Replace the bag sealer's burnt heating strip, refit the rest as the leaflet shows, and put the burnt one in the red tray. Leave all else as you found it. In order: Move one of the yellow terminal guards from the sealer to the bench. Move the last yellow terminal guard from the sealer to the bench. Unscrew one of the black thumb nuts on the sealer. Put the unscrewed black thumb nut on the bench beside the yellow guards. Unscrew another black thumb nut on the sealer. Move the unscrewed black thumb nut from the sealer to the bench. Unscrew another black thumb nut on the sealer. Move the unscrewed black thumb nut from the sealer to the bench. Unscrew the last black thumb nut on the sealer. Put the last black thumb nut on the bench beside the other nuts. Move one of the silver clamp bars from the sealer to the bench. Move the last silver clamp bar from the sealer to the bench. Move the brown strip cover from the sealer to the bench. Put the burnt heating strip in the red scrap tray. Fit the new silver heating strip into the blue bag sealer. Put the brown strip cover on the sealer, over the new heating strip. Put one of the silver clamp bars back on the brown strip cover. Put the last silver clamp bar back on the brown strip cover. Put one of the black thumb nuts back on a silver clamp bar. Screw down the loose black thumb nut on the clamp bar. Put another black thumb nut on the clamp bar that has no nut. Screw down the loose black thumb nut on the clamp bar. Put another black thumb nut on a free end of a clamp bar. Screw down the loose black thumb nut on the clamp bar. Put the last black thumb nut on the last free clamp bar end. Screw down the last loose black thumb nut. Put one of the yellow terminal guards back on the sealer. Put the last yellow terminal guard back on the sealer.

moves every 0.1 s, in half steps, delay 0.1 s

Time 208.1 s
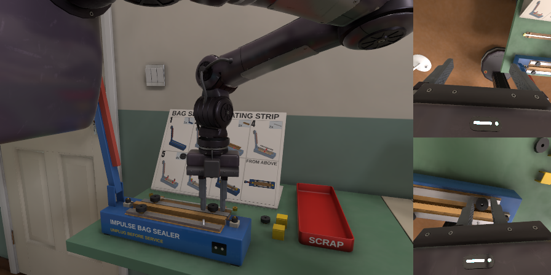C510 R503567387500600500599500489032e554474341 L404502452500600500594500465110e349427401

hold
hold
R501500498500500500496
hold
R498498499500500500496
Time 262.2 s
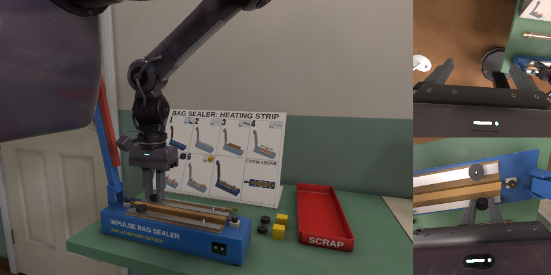C510 R468567401500600499406500533023e520451374 L403502452500600500594500465110e349426401

R500498500502400501500e476472504
R500498500502398501500e485484504
R500498500500398500500e493494501
R500500500500402500500e500504500
R500500500502418501500e500502500
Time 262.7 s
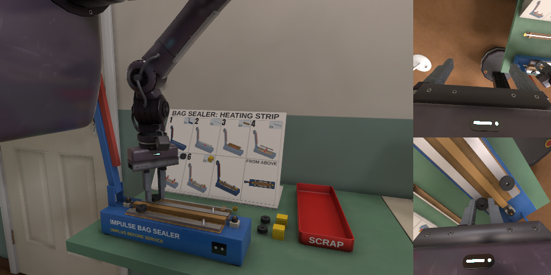C510 R468567401501600499414500449023e515445374 L403502452500600500594500465110e349426401

R498500499502436501500
R498500499500464500500
hold
hold
R501498498500500500500
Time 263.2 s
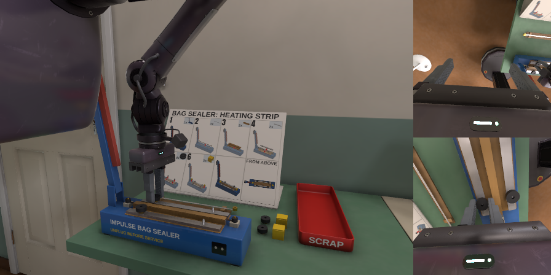C510 R468567401501600499449500414023e514444374 L404502452500600500594500465110e349427401

hold
hold
hold
R501498498500500500500
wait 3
R501498498500500500515
R501498498500500500509
hold
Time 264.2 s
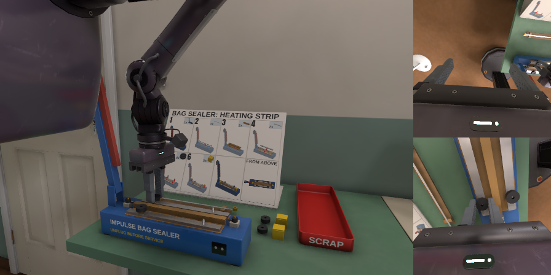C510 R468567401501600499449500414023e514444374 L403502452500600500594500465110e349427401

hold
R502500496500500500496
hold
hold
R500500496502518501500
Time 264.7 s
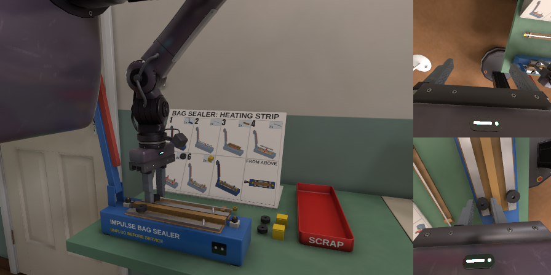C510 R468567401501600499449500414032e514444374 L403502452500600500594500465110e349427401

R499500497502544501500
R500498500502568501500
R502498501500588500500
R501500498500598500500
R499500497500600500503e519528498
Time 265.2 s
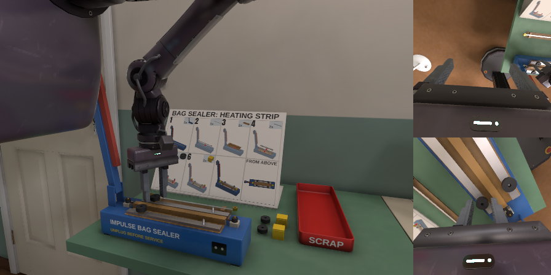C510 R468567401500600499414500449034e518449374 L403502452500600500594500465110e349427401

R501498498500600500500e517526497
R501498498500600500500e517528497
R501498498500600500497e515530496
R499498497500600500500e515530496
R499498497500600500500e513530497
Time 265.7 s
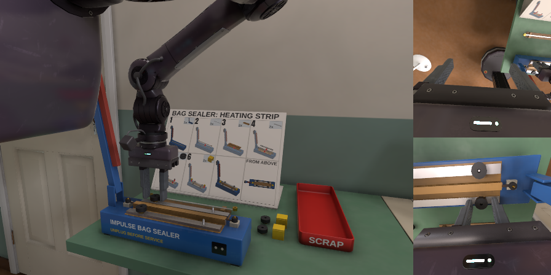C510 R468567401500600499409500542037e524457373 L403502452500600500594500465110e349427401

R501498498501600498500e510528498
R502500496501600498500e511528496
R501500498500600500500e512528495
R501500498500600500500e509528495
R501500498500600500500e508526497
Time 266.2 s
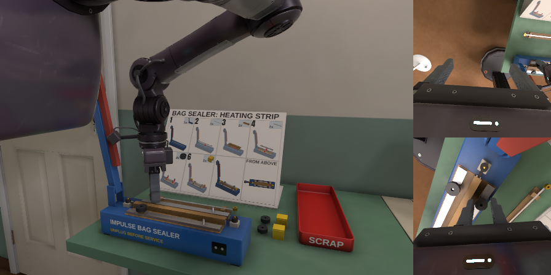C510 R468567401500600500483500599032e527465371 L403502452500600500594500465110e349427401

R501498498500600500500
R501498498500602500500
R501498498500602500500e500504500
R501500498500600500500e496496503
R498498499500600500500e501512498
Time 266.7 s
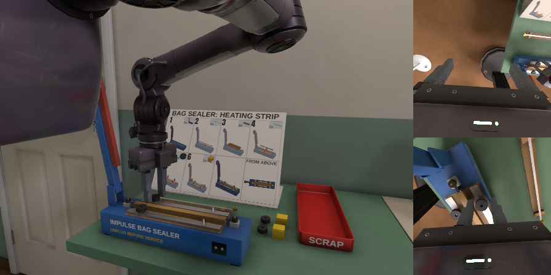C510 R468567401500600500573500569032e529470370 L404502452500600500594500465110e349427401

R501500498500600500500e504524496
R502500496500590500500e502522496
R502500496500572500500e501518498
R501498498500546500500
R502498496500518500500
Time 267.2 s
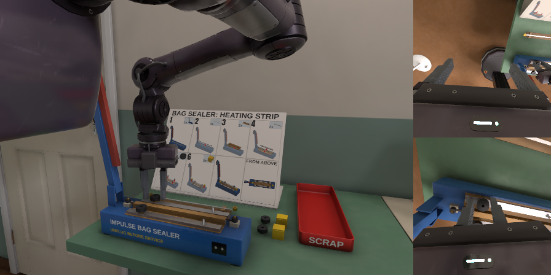C510 R468567401500600500600500495032e530474369 L403502452500600500594500465110e349427401

hold
hold
hold
R500500496
R500498496500500500496
R500498496
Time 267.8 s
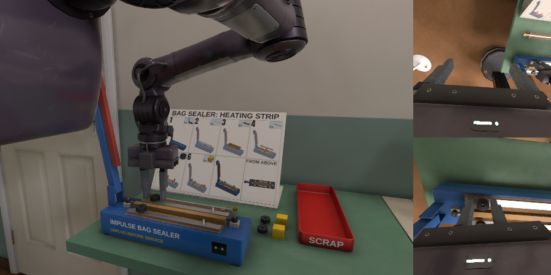C510 R468567401500600500598500481032e530475369 L403502452500600500594500465110e349427401

hold
R500500496500500500496
hold
R497498496502500501496
hold
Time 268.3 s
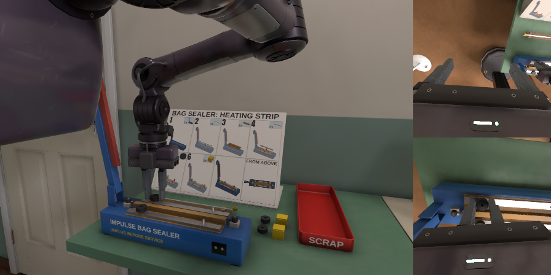C510 R469567401500600500598500480024e530475369 L404502452500600500594500465110e349427401

hold
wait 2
R497498496500474500500
R497498496500444500500
R497498496499422502500
R497498496500406500500e492476507
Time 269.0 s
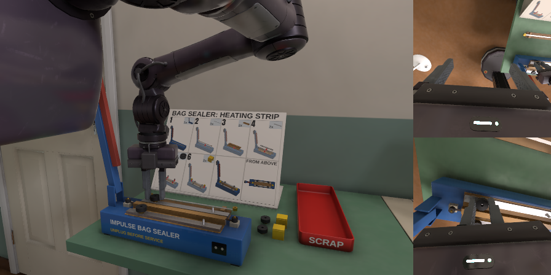C510 R469567401500600501600500501024e530474369 L404502452500600500594500465110e349427401

R499498497500400500500e492472507 Le506500505
R499498497500398500500e492474507
R499498497500400500500e492474507
R501498498500400500500e490474506
R501498498500400500500
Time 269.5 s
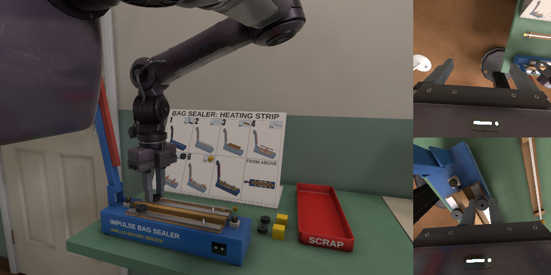C510 R468567401500600500558500581024e528467371 L403502452500600500594500465110e349427401

R501498498500400500500
R501500498500400500500
R501500498500398500500e486470506
R502500501500400500500e483468507
R502500501500400500500e484472505
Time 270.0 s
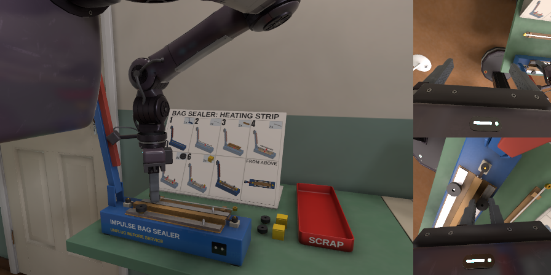C510 R468567401500600500465500594024e525460372 L403502452500600500594500465110e349427401

R502500501502400501500e482472505
R501500503502400501500
R501500503502400501500
R501500503502400501500
R499500502502400501500e476470504
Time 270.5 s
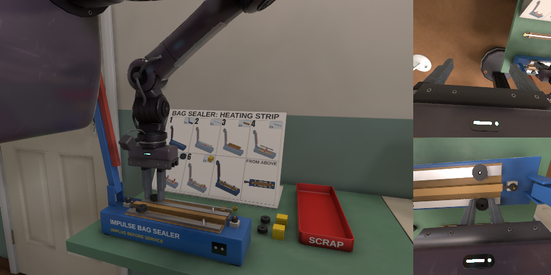C510 R468567400500600499406500534024e520452373 L403502452500600500594500465110e349427401

R499500502502400501500e471468504
R499500502502400501500e479476503
R499500502502402501500e492492503
R497500501502416501500e497500501
R496500503502436501500e504510500
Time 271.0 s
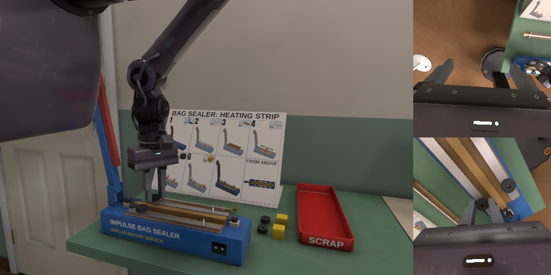C510 R468567400501600499425500434024e515445374 L403502452500600500594500465110e349426401

R497500501501464503500e509512500
Re506508501
hold
hold
R501498498500500500500
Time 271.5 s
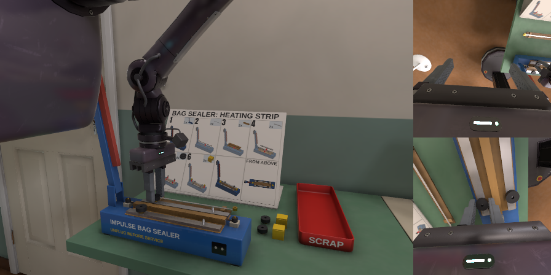C510 R469567400501600499448499414024e516446374 L404502452500600500594500465110e349427401

hold
hold
hold
R502498496500500500500
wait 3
R502498496500500500514
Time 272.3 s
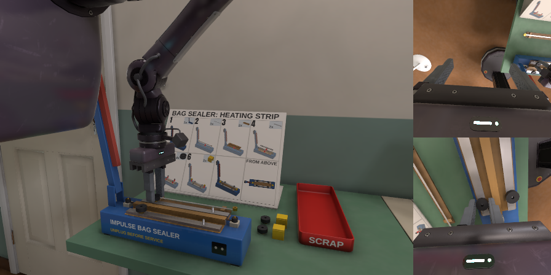C510 R469567400501600499449499414024e516446374 L403502452500600500594500465110e349427401

R502498496500500500508
hold
hold
hold
R498500499502518501500
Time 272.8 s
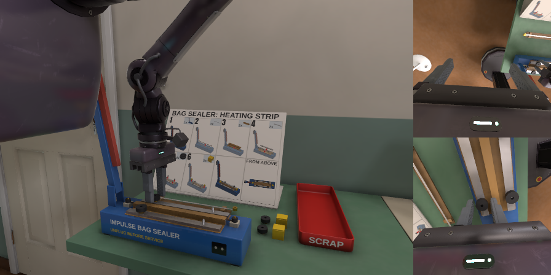C510 R469567400501600499449499414032e516446374 L403502452500600500594500465110e349427401

R496500503502544501500
R497500501502568501500
R499500497500588500500
R499500497500596500500
R501500498500600500500e514528498
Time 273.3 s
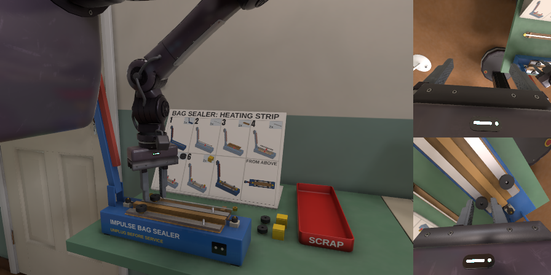C510 R468567401500600499410500457032e520451374 L403502452500600500594500465110e349427401

R501500498500600500500
R501498498500600500500
R501498498500600500500
R501500498501600498500
R499500497501600498500e507526499
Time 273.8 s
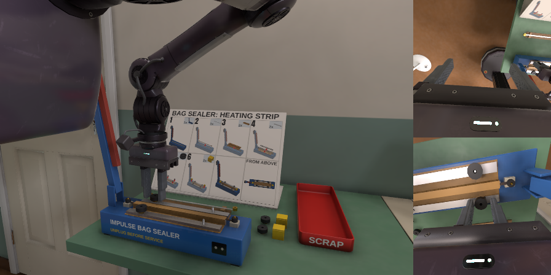C510 R468567401499600500414500550032e525459372 L403502452500600500594500465110e349427401

R499500497500600500500e508524497
R499500497500600500500e511526496
R502500496500602500500e509528495 Le508500506
R501498498500600500500e506526496
R501498498500600500500e507526495
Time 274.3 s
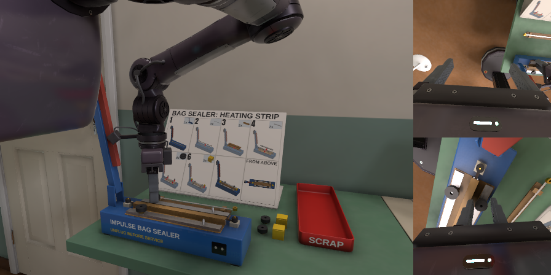C510 R468567401500600500493500600032e528466371 L403502452500600500594500465110e349427401

R499500497500600500500e504526497
R501500498500600500500e500506500
R501498498500600500500e500500500
R501500498500602500500e496498503
R500502496500600500500e496500503
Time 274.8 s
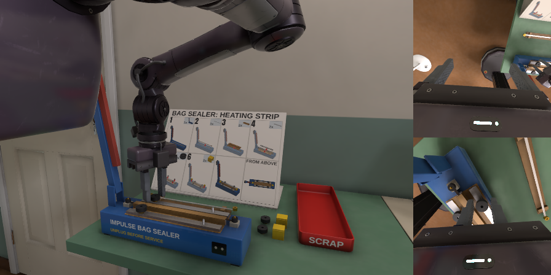C510 R468567401500600500579500562032e529470370 L403502452500600500594500465110e349426401

R501498498500600500500e500506500
R501498498500590500500
R501498498500572500500
R501498498500546500500
R501500498500520500500
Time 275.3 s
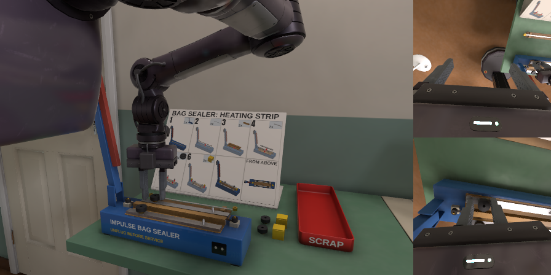C510 R468567401500600500599500489032e529473370 L403502452500600500594500465110e349427401

hold
hold
R504496493
R504494491502500501496
R504496493
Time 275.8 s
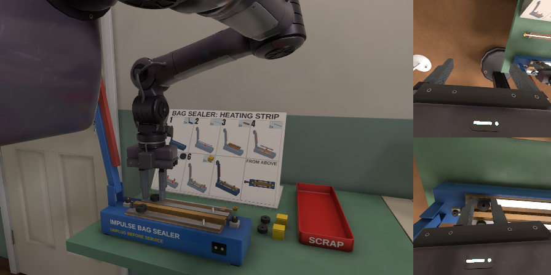C510 R468567401500600500598500480032e529474370 L403502452500600500594500465110e349427401

hold
hold
hold
R501498498500500500496
hold
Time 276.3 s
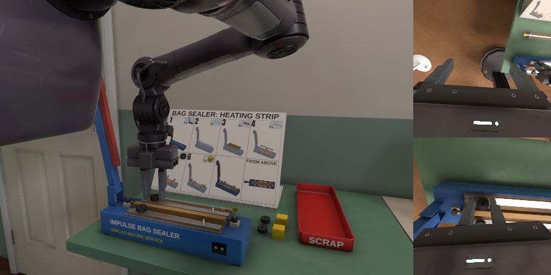C510 R468567401500600500598500480024e530474369 L403502452500600500594500465110e349427401

R501498498500500500496
hold
R499498497500500500496
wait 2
R499498497500474500500
R499498497500444500500
R499498497502422501500e496476504
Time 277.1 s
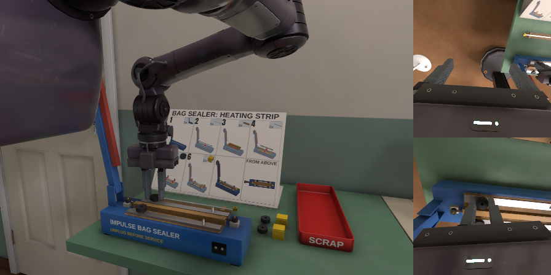C510 R468567400500600500599500489023e530473369 L404502452500600500594500465110e349427401

R498498499502408501506
R498498499500402500500
R498498499500400500500
R499498497500398500500e490474506
R497498496500398500500e488470507
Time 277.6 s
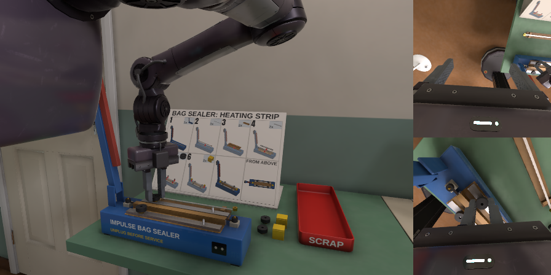C510 R469567401500600500573500568023e528467371 L404502452500600500594500465110e349427401

R497498496500400500500e488472507
R497498496499400502500e488474505
R497498496499398502500e487472505
R497498496500400500500e487474505
R496498496500400500500e484474505
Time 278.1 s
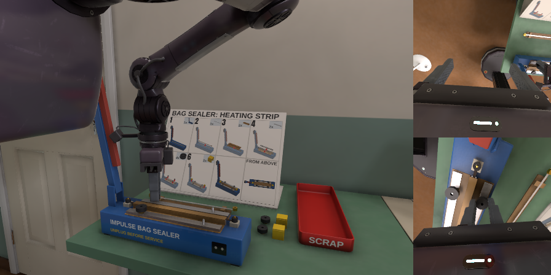C510 R469567401500600500494500600023e525459372 L404502452500600500594500465110e349427401

R496498496499398502500e484472505
R496498494499400502500e482472505
R498498495499400502500e480472504
R498498495499398502500e479474503
R498498495500398500500e478474505
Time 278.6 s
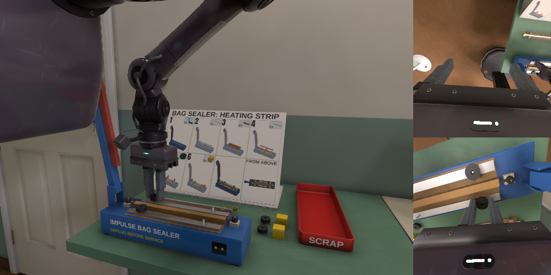C510 R468567401500600500410500543023e520451373 L404502452500600500594500465110e349427401

R498498495500400500500e476474504
R500498496499400502500e485484504
R500498496500400500500e492492503
R500498496500402500500e495498502
R500498496500416500500e500504500
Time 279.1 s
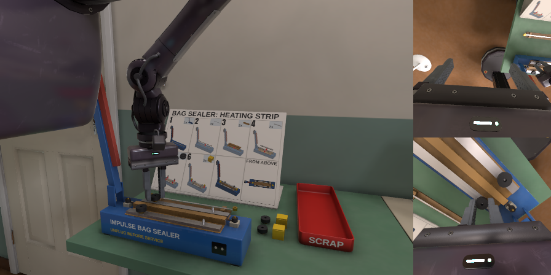C510 R468567401500600500414500449023e515445374 L403502452500600500594500465110e349426401

R500498496500436500500
R502498496500464500500
hold
hold
hold
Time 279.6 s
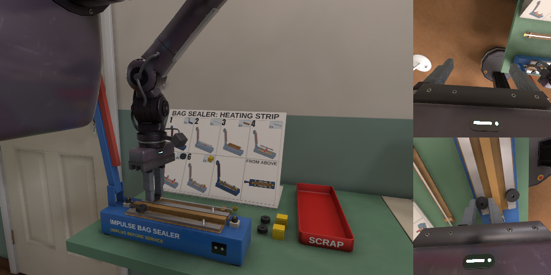C510 R468567401500600500448500414023e515444374 L403502452500600500594500465110e349426401

R502498496500500500514
R502498496500500500509
hold
hold
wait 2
R501500498500504500500
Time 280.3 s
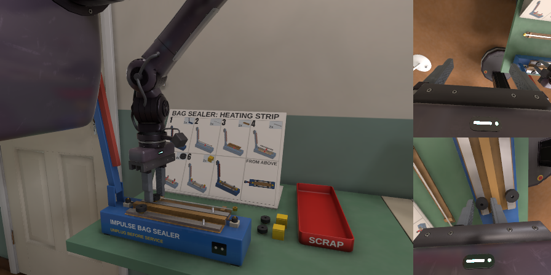C510 R468566400500600500448500414032e515444374 L403502452500600500594500465110e349426401

R501500498500526500500
R499500497500552500500
R501500498500576500500
R501498498500592500500
R502498496500600500500e520528496
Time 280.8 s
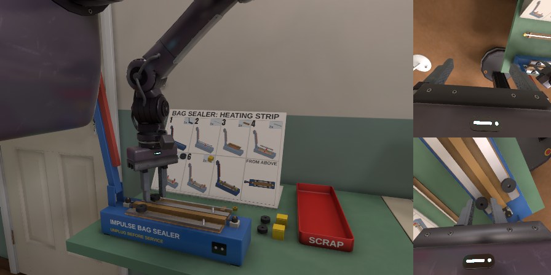C510 R468567401500600500421500439032e518448374 L403502452500600500594500465110e349427401

R502500496500600500500e517528497
R500498496500600500500e519530498
R499498497500600500500e517530497
R499500497500600500500e515532496
R501500498500600500500e515532496
